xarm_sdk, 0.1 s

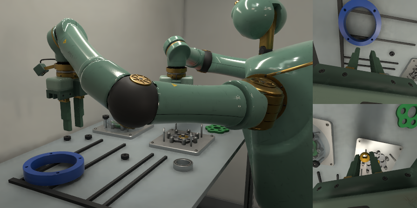R 443 -4 909, 0 -1 -100, -91 -41 0, 24. L 542 396 958, 0 0 -100, -8 -100 0, 27. Base. Camera 5 981 1195, 45 -86 -24, -89 -46 0
right.set_servo_cartesian([443.3, -3.6, 909.2, -179.9, -0.5, -66.0])
right.set_gripper_position(189)
left.set_servo_cartesian([542.4, 395.9, 958.4, -180.0, 0.2, -4.8])
left.set_gripper_position(207)
base.move(0.0, 0.0, 0.0)

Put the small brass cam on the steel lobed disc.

right.set_servo_cartesian([413.9, 30.4, 907.6, -180.0, 0.0, -69.5])
right.set_gripper_position(0)
left.set_servo_cartesian([542.4, 395.8, 958.4, -180.0, 0.1, -4.8])
base.move(-0.1, 0.0, 0.0)
